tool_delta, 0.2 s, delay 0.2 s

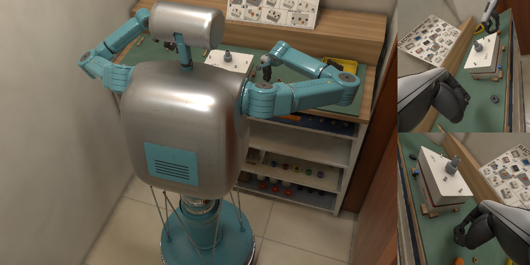R 180 1097 1274, 0 100 0, -18 0 98, 11, tips 16 28 124, 15 65 125, 6 45 62. L -204 1020 1403, 0 100 0, -87 0 -49, 0, tips 21 -44 80, 17 -48 125, 7 -43 75. Base. Camera 1984, -8 74 66, 99 10 0

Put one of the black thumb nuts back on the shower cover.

R502506468501501470489t501515496i502485496m500500500 L500500500t500499500i500500500m500500500
